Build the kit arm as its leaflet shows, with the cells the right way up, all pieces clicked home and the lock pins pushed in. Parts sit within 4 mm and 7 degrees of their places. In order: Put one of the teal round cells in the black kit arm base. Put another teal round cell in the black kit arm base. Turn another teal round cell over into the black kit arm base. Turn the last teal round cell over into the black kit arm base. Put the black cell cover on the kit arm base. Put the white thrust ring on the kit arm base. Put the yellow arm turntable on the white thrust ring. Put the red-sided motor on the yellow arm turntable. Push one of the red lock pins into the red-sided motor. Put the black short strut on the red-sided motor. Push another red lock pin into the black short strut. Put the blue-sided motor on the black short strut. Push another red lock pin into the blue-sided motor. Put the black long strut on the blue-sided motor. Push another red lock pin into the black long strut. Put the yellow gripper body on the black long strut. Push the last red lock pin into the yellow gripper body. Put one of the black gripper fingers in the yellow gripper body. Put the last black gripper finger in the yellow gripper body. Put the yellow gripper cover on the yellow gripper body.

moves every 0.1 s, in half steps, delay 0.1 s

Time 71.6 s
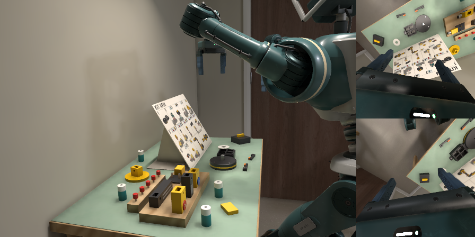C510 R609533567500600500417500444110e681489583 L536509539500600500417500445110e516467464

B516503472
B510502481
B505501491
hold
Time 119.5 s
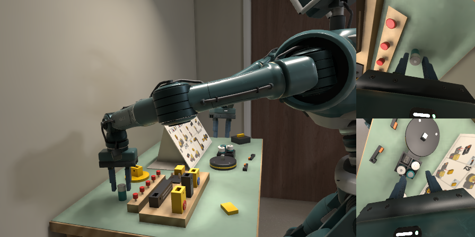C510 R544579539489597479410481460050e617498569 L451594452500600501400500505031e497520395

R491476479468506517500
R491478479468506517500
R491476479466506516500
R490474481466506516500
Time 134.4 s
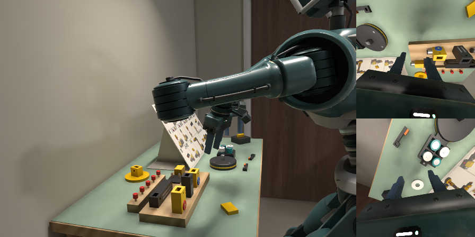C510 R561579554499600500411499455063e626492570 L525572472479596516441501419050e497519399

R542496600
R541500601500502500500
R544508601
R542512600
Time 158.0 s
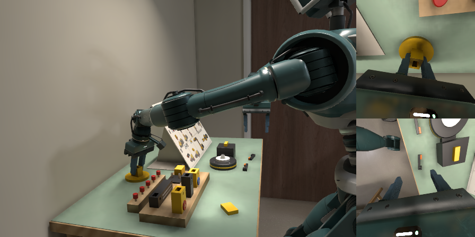C510 R580573531500600500405500531074e637490571 L456596495479596516441501419028e500528419

hold
L502482501
L505464498500502500500
L521444491500512500500
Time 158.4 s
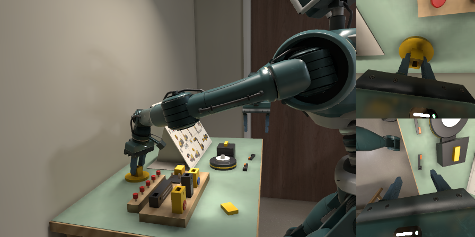C510 R580573531500600500405500531074e637490571 L456595494479596516441501419028e500528419

L543432480500522500500
L562428474500530500500e484464437
L575434475498536499500
L586444480499538497500
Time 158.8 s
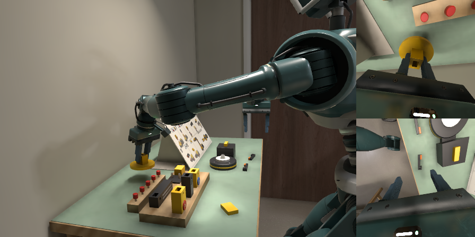C510 R580573531500600500405500531074e637490571 L465581491481596519430500428028e497522408

L592454486499538497500
L594462494498540499500
L598470503500540500500
L605482511501538498500
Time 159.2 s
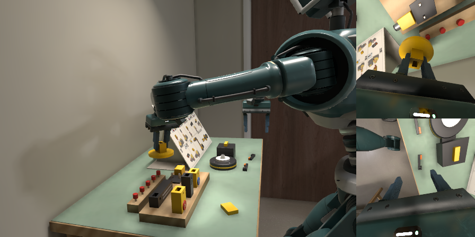C510 R580573531500600500405500531074e637490571 L484571487487596523413500451028e496518400

L607490517499538497500e499494515
L611496521498538499500
L613498527500540500500
L608504531500540500500
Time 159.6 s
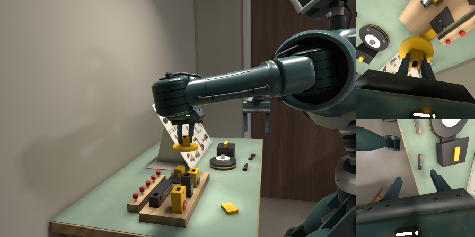C510 R580573531500600500405500531074e637490571 L507568491494596526402500478028e496517403

L602508539498538499500
L591516551498536499500
L580524563501538498500e518514580
L567532570503536499500e524516581
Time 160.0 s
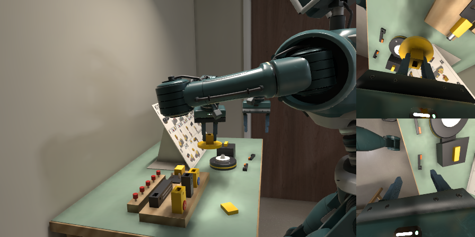C510 R580573531500600500405500531074e637490571 L529570500502597525400500507028e498519417

L556538569500532500500e527518576
L534540546500520500500e522520548
L515540522502510501500e514520521
L503526506
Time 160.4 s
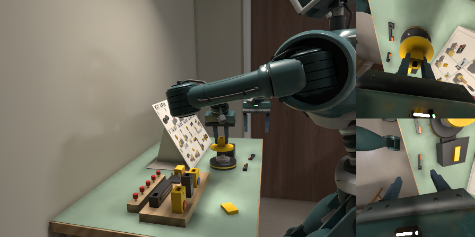C510 R580573531500600500405500531074e637490571 L541578513508597524404500529028e503523432

hold
R500500500 L500500500
hold
hold
L502506501501500498500
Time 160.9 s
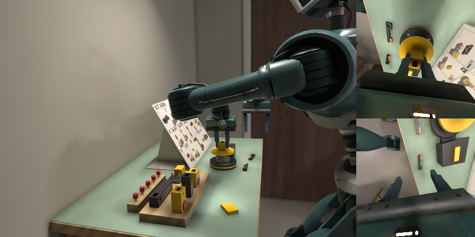C510 R580573531500600500405500531074e637490571 L541581514508597525405499531028e504525432

L501512503
L501516503
L502516501
L500512500
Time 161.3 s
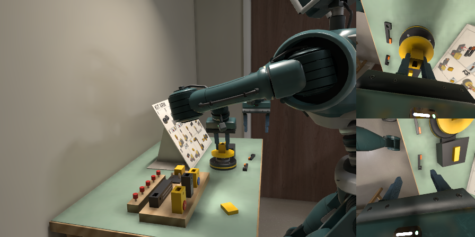C510 R580573531500600500405500531074e637490571 L542584514508596525405500531028e504526432

L500508500
L500506500
hold
hold
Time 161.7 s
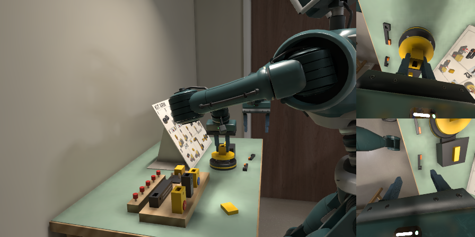C510 R580573531500600500405500531074e637490571 L542586514508596525405500531028e504528432

L500508500
L500518500
L500520500
L500520500
L500524500500500500500
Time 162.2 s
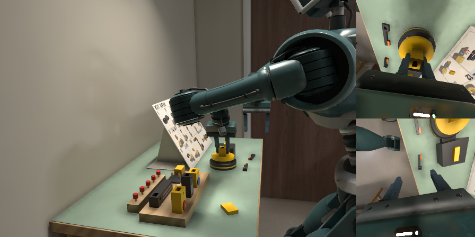C510 R580573531500600500405500531074e637490571 L542587514508596526405500531028e505529432

L500526500
L500526500
hold
L500518500
L500512500
L500506500
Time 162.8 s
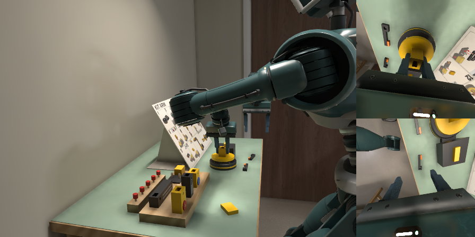C510 R580573531500600500405500531074e637490571 L542587514508596526405500531028e505529432

L500500500
L500498500
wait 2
L500498500500500500518
hold
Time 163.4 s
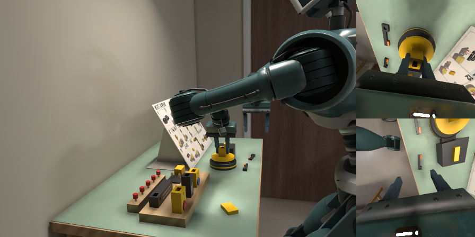C510 R580573531500600500405500531074e637490571 L542587514508596526405500531028e505529432

hold
hold
hold
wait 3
L500488500
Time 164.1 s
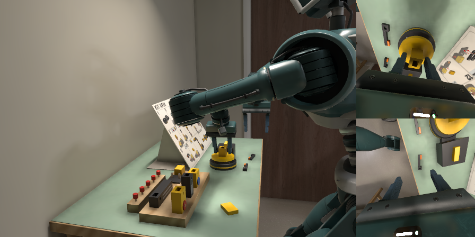C510 R580573531500600500405500531074e637490571 L542587514508596526405500531046e505529432

L500472500
L498454499
L495444493
L478448470497500501500e480462473
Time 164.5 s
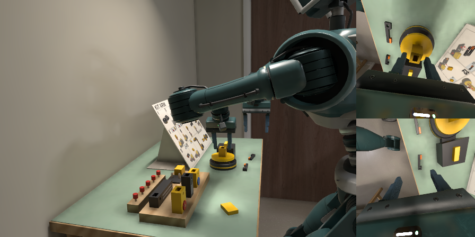C510 R580573531500600500405500531074e637490571 L541581514508596526405500531046e504526432

L458458443495500502500
L445468425493500501500
L440472418492500502500
L439476415492500502500
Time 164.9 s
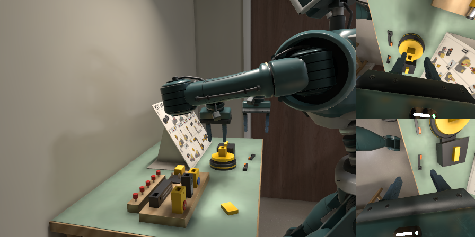C510 R580573531500600500405500531074e637490571 L534572503508597523405500531046e499519421

L437476414492500502500
L437476414492500502500
L437478414492500502500
L439484415492500502500e504480416
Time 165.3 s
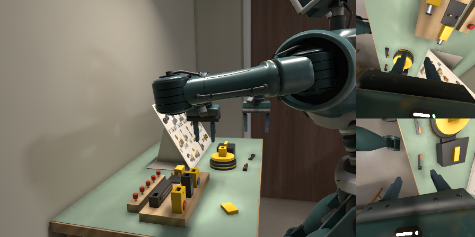C510 R580573531500600500405500531074e637490571 L520566484505598518405500531046e496515402

L437488414492500502500e510480419
L437492414490500501500e514486423
L436494411490500501500e518490424
L435498413492500502500e523494424
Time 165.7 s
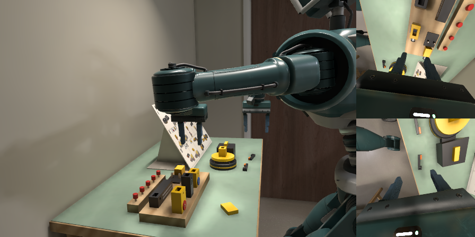C510 R580573531500600500405500531074e637490571 L507563466504599512405500531046e498512384

L437502414492500502500e524492434
L435504413492500502500
L436506411492500502500
L436508411492500502500
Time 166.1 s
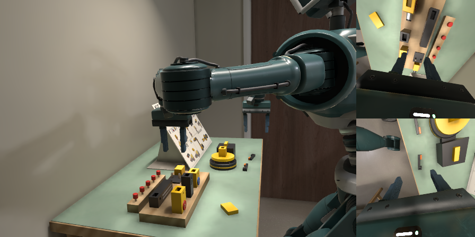C510 R580573531500600500405500531074e637490571 L493563447502600507405500531046e504510369

L438506417494500503500
L452504433494500503500
L467504455
L483502477497500501500
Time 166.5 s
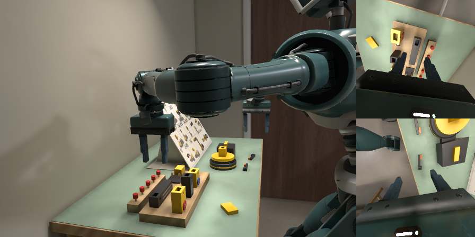C510 R580573531500600500405500531074e637490571 L480565429501600502405500531046e510510359

hold
hold
hold
hold
B499500500
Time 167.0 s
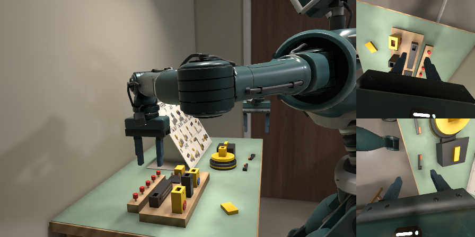C510 R580573531500600500405500531074e637490571 L478565426500600501405500531046e510510358

B491497500
B477492501
R503498499500500500500 B464488501
B459487501
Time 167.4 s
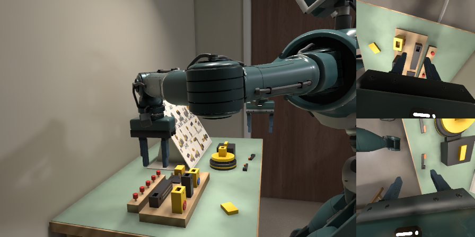C510 R586573529500600500405500531074e641490570 L484565424501600501405500531046e515510356

B465490501
B479494501
R497502501
hold
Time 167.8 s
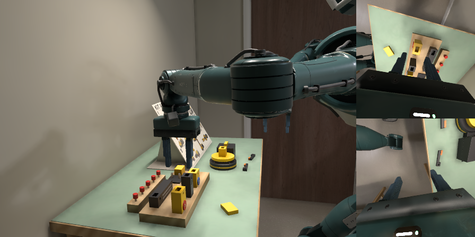C510 R599573524500600500405500531074e655490565 L498564419500600501405500530046e529510351

hold
hold
hold
hold
